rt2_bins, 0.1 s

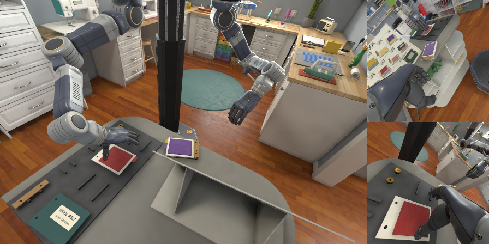R 474 -286 68, 1 0 -100, -60 80 0, 96, tips 15 -13 123, 21 105 124, 3 106 125, -13 107 121, -28 104 102. L 404 230 104, 0 0 -100, -37 93 0, 41, tips 15 -19 124, 21 -75 125, 4 -74 125, -12 -75 121, -28 -76 109. Base. Camera 901 -167 597, -70 20 -69, 21 97 7

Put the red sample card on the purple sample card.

0 129 121 127 127 128 142 0 128 128 128 128 128 128 128 128 128 128 128 128 128 128 128 128 128 128 128 128 128 148 128 128 128 128 128 128 128 128 128 128 128 128 128 128 128 128 128 128
